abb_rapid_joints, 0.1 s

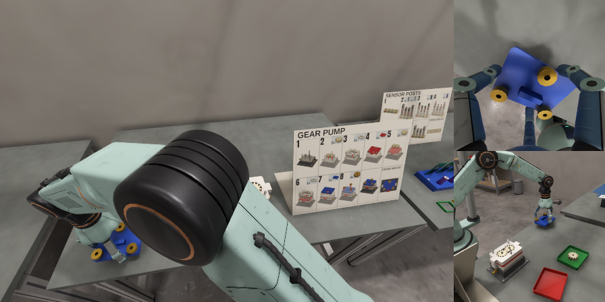R joints -52 36 81 -10 57 152, 337 452 48, 0 0 -100, -9 -100 0, 103, tips 0 -59 147, 51 30 147, -52 31 147. Torso joints 187. Base. Camera 56 189 619, 69 -19 -70, -27 -96 0
MoveAbsJ [-52.0,35.9,81.4,-9.9,56.7,152.1], vmax, fine, tool0;
g_MoveTo 102.7;
Set_thumb [0.0,-59.0,146.6];
Set_index [51.0,29.7,146.8];
Set_middle [-51.8,30.5,146.5];
Set_torso [187.1];
Set_base [0.0,0.0,0.0];

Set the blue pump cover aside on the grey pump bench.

MoveAbsJ [-51.6,37.6,82.9,-10.3,53.3,152.3], vmax, fine, tool0;
g_MoveTo 87.9;
Set_thumb [0.0,-50.1,146.6];
Set_index [35.0,22.5,145.8];
Set_middle [-35.2,23.8,146.5];
